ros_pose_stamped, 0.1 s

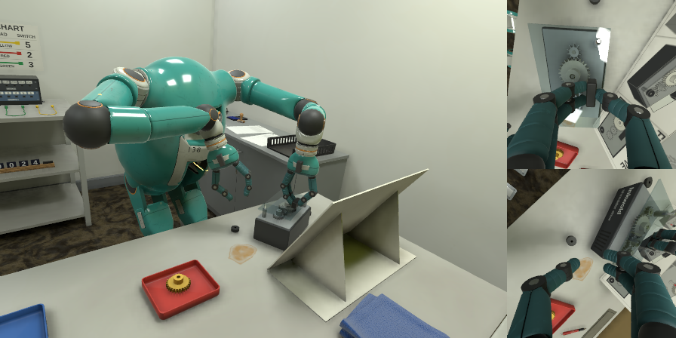R 404 -96 131, 37 24 -90, 67 60 44, 34, tips 0 -26 145, 12 25 147, -12 25 147. L 539 17 124, -3 0 -100, 98 19 -3, 8, tips 0 13 145, 12 -13 146, -12 -13 146. Base. Camera 936 -712 519, -58 74 -35, 76 64 9
right_pose: {position: {x: 0.4039, y: -0.0963, z: 0.1315}, orientation: {x: 0.402, y: 0.887, z: 0.190, w: 0.125}}
right_gripper: {position: 0.0336}
right_thumb: {thumb_x: 0.0000, thumb_y: -0.0256, thumb_z: 0.1451}
right_index: {index_x: 0.0115, index_y: 0.0253, index_z: 0.1470}
right_middle: {middle_x: -0.0115, middle_y: 0.0251, middle_z: 0.1467}
left_pose: {position: {x: 0.5389, y: 0.0174, z: 0.1236}, orientation: {x: -0.637, y: -0.771, z: 0.008, w: 0.011}}
left_gripper: {position: 0.0083}
left_thumb: {thumb_x: 0.0000, thumb_y: 0.0126, thumb_z: 0.1450}
left_index: {index_x: 0.0115, index_y: -0.0128, index_z: 0.1463}
left_middle: {middle_x: -0.0115, middle_y: -0.0128, middle_z: 0.1455}
base: {forward: 0.0000, left: 0.0000, turn_left: 0.000}

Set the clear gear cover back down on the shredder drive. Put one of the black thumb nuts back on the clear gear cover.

right_gripper: {position: 0.0334}
right_index: {index_x: 0.0115, index_y: 0.0252, index_z: 0.1470}
right_middle: {middle_x: -0.0115, middle_y: 0.0252, middle_z: 0.1466}
left_pose: {position: {x: 0.5388, y: 0.0174, z: 0.1197}, orientation: {x: -0.637, y: -0.770, z: 0.008, w: 0.011}}
left_gripper: {position: 0.0000}
left_thumb: {thumb_x: 0.0000, thumb_y: -0.0029, thumb_z: 0.1378}
left_index: {index_x: 0.0115, index_y: 0.0023, index_z: 0.1394}
left_middle: {middle_x: -0.0115, middle_y: 0.0017, middle_z: 0.1389}
